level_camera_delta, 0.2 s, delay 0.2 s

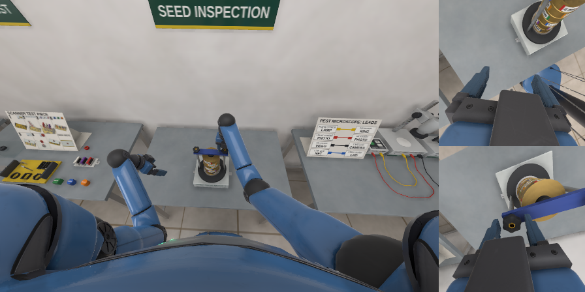R 31 688 470, 0 100 0, -98 0 18, 54. L -321 684 358, 28 91 31, 75 0 -66, 94. Base. Camera 1756, 0 81 59, 100 0 0

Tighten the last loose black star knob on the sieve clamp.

R500500500500467500460 L500500500 B500500500
